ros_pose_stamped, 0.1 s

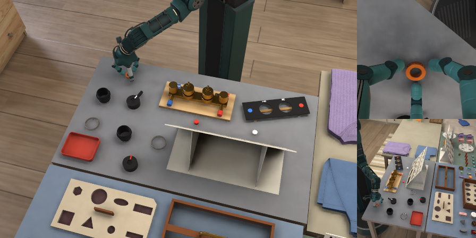R 375 -57 19, 0 0 -100, -67 74 0, 42, tips 0 -30 153, 25 15 153, -25 15 152. Base. Camera 807 928 1321, -30 -43 -85, -79 61 -3
pose: {position: {x: 0.3746, y: -0.0574, z: 0.0185}, orientation: {x: -0.357, y: 0.934, z: 0.001, w: 0.000}}
gripper: {position: 0.0423}
thumb: {thumb_x: 0.0000, thumb_y: -0.0299, thumb_z: 0.1528}
index: {index_x: 0.0255, index_y: 0.0147, index_z: 0.1526}
middle: {middle_x: -0.0252, middle_y: 0.0145, middle_z: 0.1524}
base: {forward: 0.0000, left: 0.0000, turn_left: 0.000}

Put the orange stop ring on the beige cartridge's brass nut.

pose: {position: {x: 0.3751, y: -0.0576, z: 0.0172}, orientation: {x: -0.357, y: 0.934, z: 0.001, w: 0.000}}
gripper: {position: 0.0427}
thumb: {thumb_x: 0.0000, thumb_y: -0.0302, thumb_z: 0.1528}
index: {index_x: 0.0257, index_y: 0.0151, index_z: 0.1527}
middle: {middle_x: -0.0256, middle_y: 0.0145, middle_z: 0.1525}
